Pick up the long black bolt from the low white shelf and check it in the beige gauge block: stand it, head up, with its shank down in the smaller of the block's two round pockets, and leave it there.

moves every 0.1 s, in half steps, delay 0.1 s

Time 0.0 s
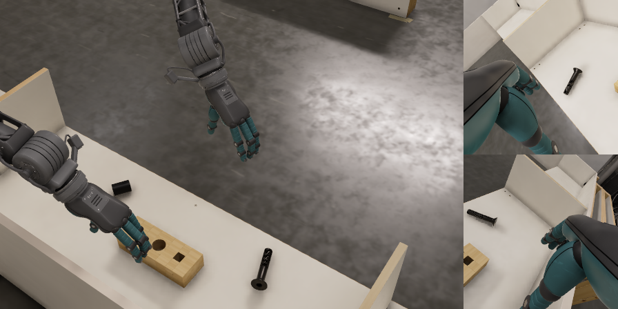C546 R435728413503600501591498458096t515488623i521606624m504606625r487607622e334648455 L488731481499600498432501573096t515512623i521394624m504394625r487393622e457665588

hold
B500500504
B501500515
B501500529
B502500544
B502500556
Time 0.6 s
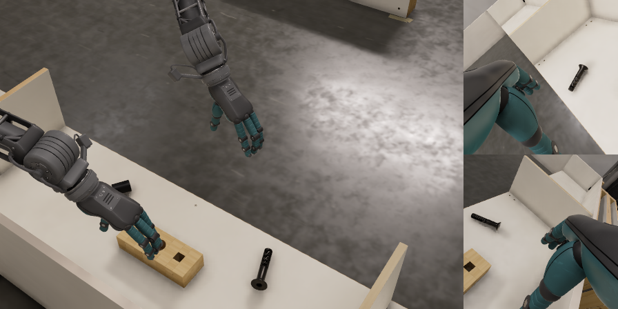C546 R442728415503600502593498463096t515488623i521606624m504606625r487607622e338648451 L491731485499600498428501569096t515512623i521394624m504394625r487393622e455665590

B503500565
B503499571
B503499574
B503500573
B503499569
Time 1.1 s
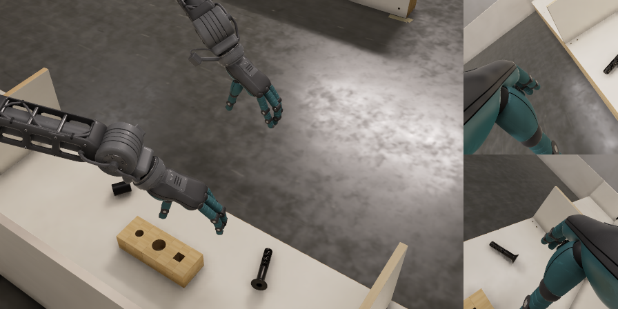C546 R472728427502600502599498488096t515488623i521606624m504606625r487607622e361648437 L502731507499600497413501549096t515512623i521394624m504394625r487393622e441665599

B503499563
B503499554
B502499542
B501499528
B500500513
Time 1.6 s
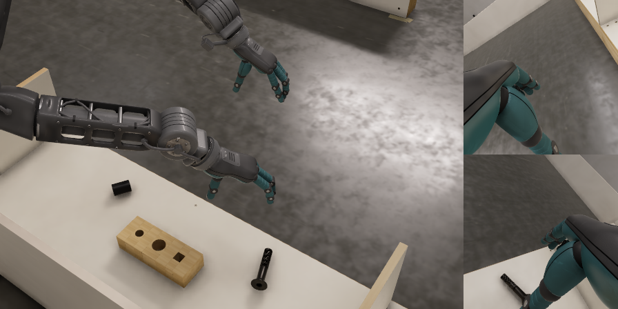C546 R494728441502600503600498508096t515488623i521606624m504606625r487607622e384648428 L507731526500600497405501531096t515512623i521394624m504394625r487393622e427665604

hold
hold
hold
hold
hold
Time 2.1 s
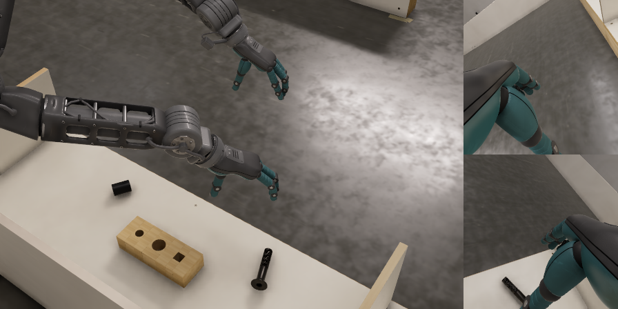C546 R494728442502600503600498509096t515488623i521606624m504606625r487607622e386648427 L506731527500600497404501530096t515512623i521394624m504394625r487393622e425665605

hold
hold
R500504500 L500504500
R500514500e500514500 L500514500e500514500
R500530500e500532500 L500530500e500532500
R500544500e500544500 L500544500e500544500
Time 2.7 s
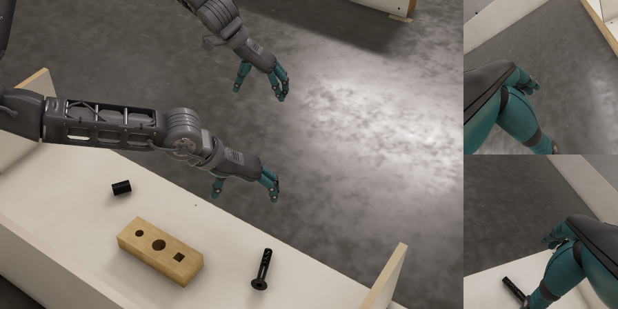C546 R494730442502600503600498509096t515488623i521606624m504606625r487607622e387649427 L507733527500600497404501530096t515512623i521394624m504394625r487393622e425666604

R500546500e500544500 L499546502e500544500
R500540500e500542500 L500540500e500542500
R500526500e498532499 L500528500e499532502
hold
hold
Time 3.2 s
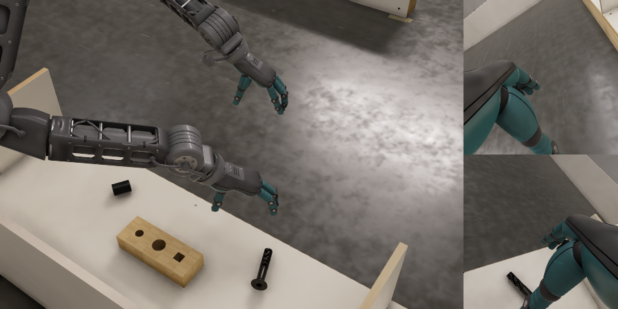C546 R494739442502600503600498509096t515488623i521606624m504606625r487607622e386660427 L506743527500600497404501530096t515512623i521394624m504394625r487393622e425677605

hold
hold
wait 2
Ri501500500r500495501
Rm501500500r500472499
Ri502500500m502500500r501440477
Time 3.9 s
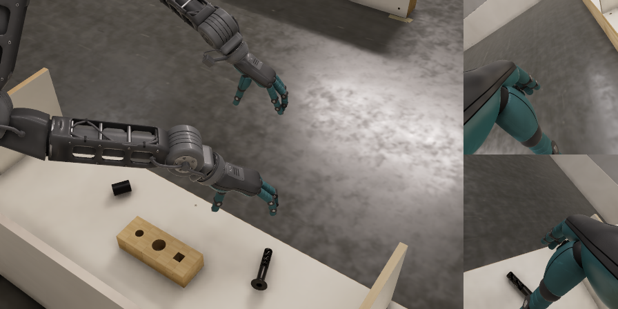C546 R494739442502600503600498509096t515488623i522605624m504606625r487603622e386660427 L506743527500600497404501530096t515512623i521394624m504394625r487393622e425677605

Rr502442452
Rr505468452
Rr502493469
Rr500500489
Rr500500495
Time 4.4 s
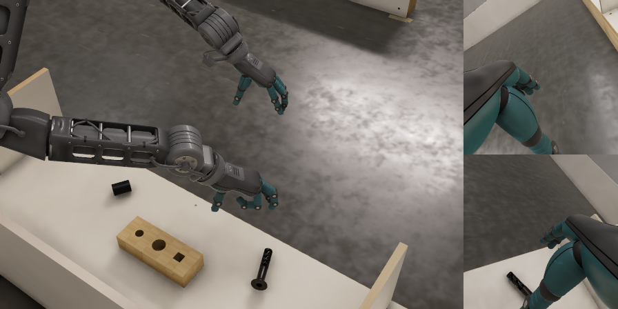C546 R494739442502600503600498509096t515488623i523606624m506606625r490540570e386660427 L506743527500600497404501530096t515512623i521394624m504394625r487393622e425677605

R503504499t500501500i500496501m500499500
R509516495502502501500t500511503i500492503m500494501r500500497
R517532488508508502500t500504501i501493501m500495500r500500499
R529552481515514501500t500506501m500496500
R535570477521520501500i500498499m500496499
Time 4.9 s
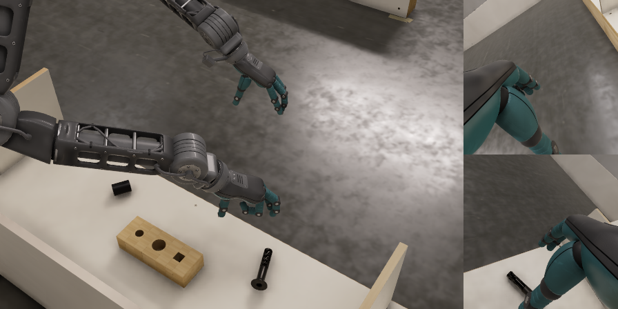C546 R498746440501600508600498503089t515494625i524597626m506601626r490540566e391662428 L506743527500600497404501530096t515512623i521394624m504394625r487393622e425677605

R535578477524522501500t500504500i500497500m500496500
R530580483524522501500t500509500i500496500m500489500
R525580490523524498500t500503500i500496500m501495500
R518576495523522498500t500503500i500497500m501495500
R512568497521520497500t500502500i500497500m500497500e554514517
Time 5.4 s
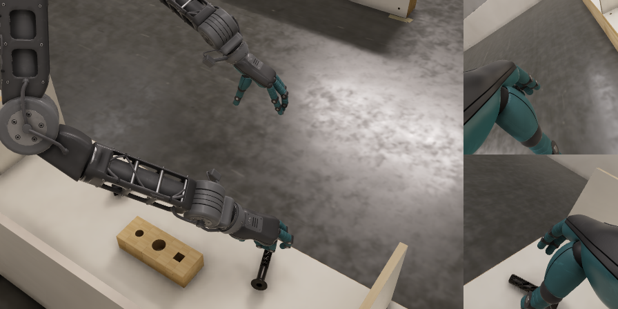C546 R505765437505596528599499484075t515502625i524592626m506592625r490540566e405666428 L507743527500600497404501530096t515512623i521394624m504394625r487393622e425677605

R509554495514518498500i500496500e539522539
R503540504510510498500t500502500e524522543
R501526507i500499500m500498500
Rt500509500i500497500m500494499r500500498
R501502498t500499500i500500499m500499500r500500501
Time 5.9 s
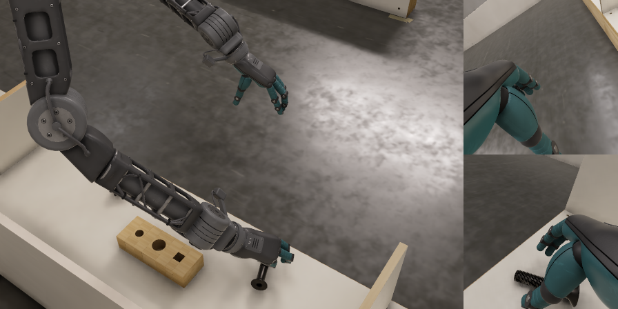C546 R506777438510592537597500475069t515504625i524588626m506588625r490540566e415670435 L506743527500600498404501530096t515512623i521394624m504394625r487393622e425677605

Rt500507500i500495500m500497500r500500499
Rt500497499i500501500m500503500r500500501
Rt500502499i500498500m500499500
R498504499i500497500m500497500
R496506494t500502500i500498500m500498500
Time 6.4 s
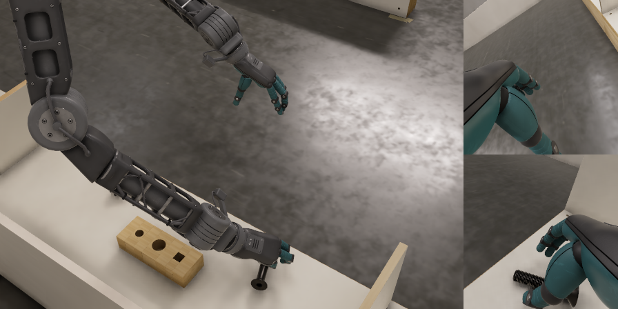C546 R506777437510593536597500475061t515509624i524585625m506585625r490540566e416670436 L506743527500600497404501530096t515512623i521394624m504394625r487393622e425677605

R495506491t500503500i500499500m500499500
R495504491t500513500i500494500m500495500r500500498
R496506494t500505500i500495500r500500501
R496506494t500504500i500495500m500490500r500500501
R498506495t500503500i500495500m500495500r500500501
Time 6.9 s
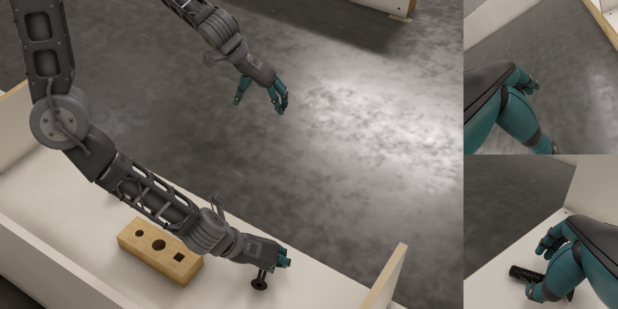C546 R505778435510593536597500475047t515517624i524579625m506580625r490540566e416671437 L506743527500600497404501530096t515512623i521394624m504394625r487393622e425677605

R496508494t500503500i500495500m500495500
R496508494t500501500i500499500m500499500
R496508494t500508499i500496499m500495499r500500498
R497508496t500501500i500499500m500499500r500500499
R499508497t500503500i500497500m500498500
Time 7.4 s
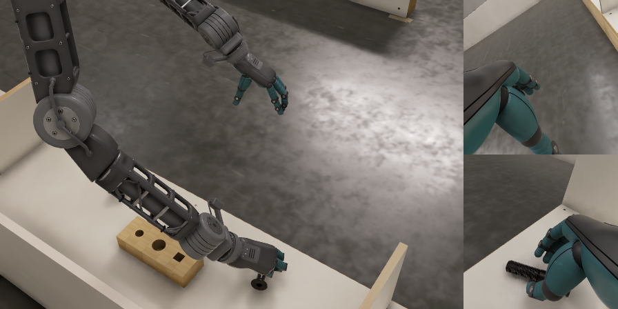C546 R504780434510593536597500475035t515522624i524573625m506572625r490540565e418672439 L506743527500600497404501530096t515512623i521394624m504394625r487393622e425677605

R500510496t500498501i500500501m500502501r500500501
R501510498
R500510500t500498500i500501500
R500512500
R501512498
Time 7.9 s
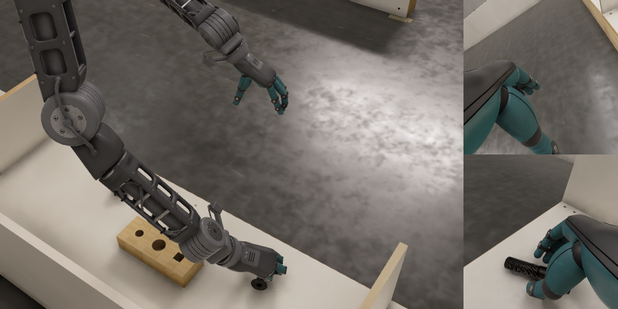C546 R504783433509593536597500475038t515521625i524573626m506573626r490540566e421672441 L507743527500600497404501530096t515512623i521394624m504394625r487393622e425677605

R500512500
R500512500
R500510500
R498512499
R497498501
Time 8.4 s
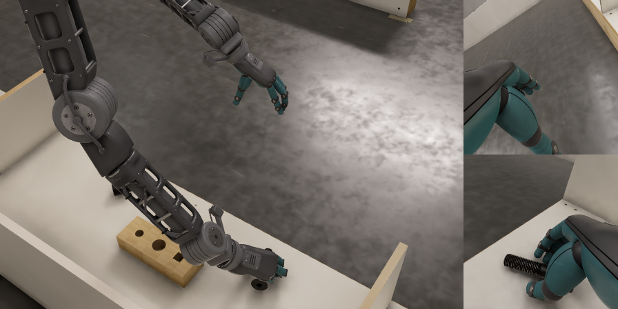C546 R505785433510593536597499475037t515520624i524573625m506572624r490540566e425672444 L507743527500600497404501530096t515512623i521394624m504394625r487393622e425677605

hold
Rm500503501
R498500499m500501500
hold
hold
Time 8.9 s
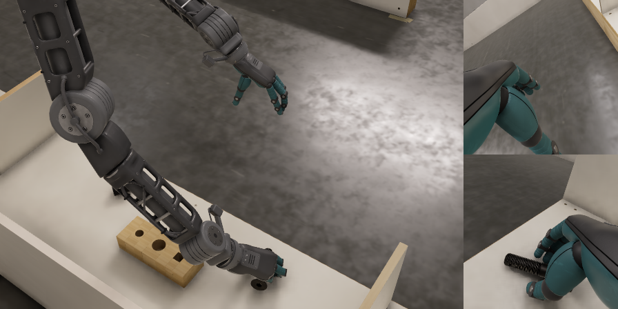C546 R504785433510593536597500475038t515520624i524573625m506574626r490540566e424673443 L506743527500600497404501530096t515512623i521394624m504394625r487393622e425677605

Rt500503500i500498500m500498500
Rt501511498i500495499m500494498r500500498
Rt501519496i499490498m500490497r500500497
Rt502521495i499489498m500489497r500500497
Rt501518495i499490498m500491498r500500497
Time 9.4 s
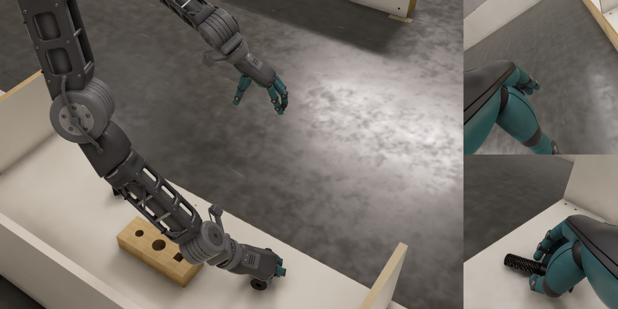C546 R504785433509593536597500475017t516533622i523566624m506566623r490540564e424673443 L506743527500600497404501530096t515512623i521394624m504394625r487393622e425677605

Rt502519492i499489497m500490497r500500497
Rt502518493
R500502500t502519493i499488497m499489497r500501497
Rt501517494
Rt501516494i499490497m499491497r500501497
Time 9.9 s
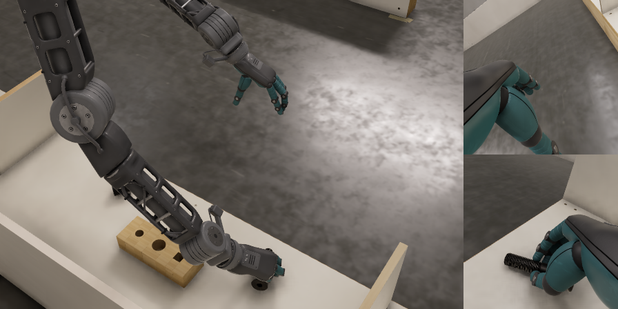C546 R505785433510593536597500475013t516535622i524564625m506564624r490541559e425672443 L506743527500600497404501530096t515512623i521394624m504394625r487393622e425677605

Rt501513495i499492498m500493497
R498498499t500511496i499494498m500494497r500501498
R498490499m500495498
R496476500497500501500r500501499
R492458498495498502500t501514496i499492498m500492497
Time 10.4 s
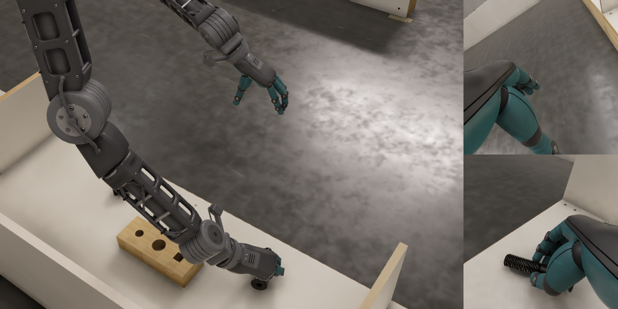C546 R504784433509593536597500475014t516534622i524564624m506564624r490542556e423672443 L507743527500600497404501530096t515512623i521394624m504394625r487393622e425677605

R486456502492496503500
R484460506488496503500e451476450
R485468513486496502500e457486475
R488468516483494503500e454500504
R481468517478492505500e441514538
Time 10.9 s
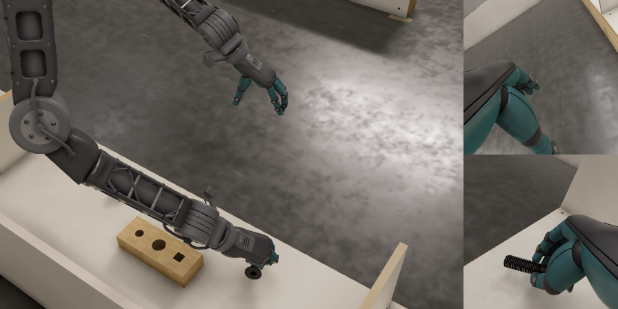C546 R500774434506596526598500479014t515534623i524563625m506564624r490543556e409668432 L506743527500600497404501530096t515512623i521394624m504394625r487393622e425677605

R474466512473492505500e435518562
R462466510469492505500e432516572
R456464512464490505500e433510574
R450466516462490504500e434502572
R447468519462490504500e436494560
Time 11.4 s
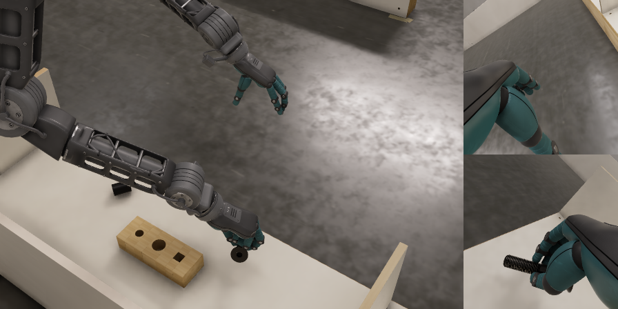C546 R490764438500600496599500488014t515534623i524563625m506564624r490543556e389671451 L506743527500600497404501530096t515512623i521394624m504394625r487393622e425677605

R443472521462490504500t503515495e438486546
R440474522461488503500e439482539
R436478522462488501500e441478540
R436480522462488501500e443474544
R434484521462488501500e449472546
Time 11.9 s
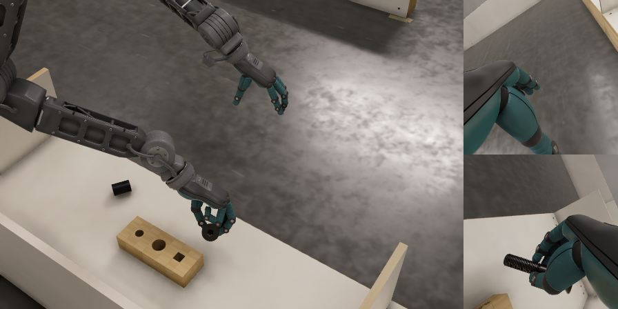C546 R475758442499594466600500497014t517534623i524563625m506563624r490543556e376668460 L506743527500600497404501530096t515512623i521394624m504394625r487393622e425677605

R435488524462490500500e451472547
R435490524463490498500e455472543
R434492521463488498500e462472524
R435496520461488499500e470474492
R438500519461488497500e481482462
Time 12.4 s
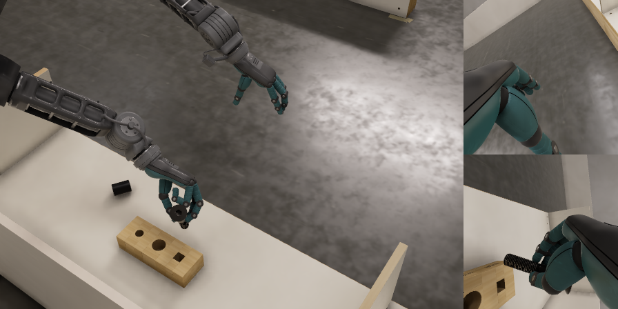C546 R458754447504577437600500507014t517534623i524563625m506563624r490543556e363660471 L506743527500600497404501530096t515512623i521394624m504394625r487393622e425677605

R442502519462488495500e494492448
R443504517462488495500t500515495e506500447
R446506516463490493500e516508459
R450510516463490493500e519514485
R455514516463490493500e522518504
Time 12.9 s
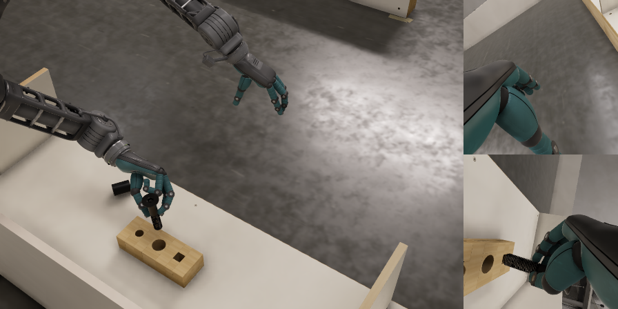C546 R443754451515551415598500517014t517534623i524563625m506563624r490543556e362658459 L506743527500600497404501530096t515512623i521394624m504394625r487393622e425677605

R458518518463490493500e533526505
R463520513468490493500e539530508
R471522506470492492500
R478524505480494495500
R487526505
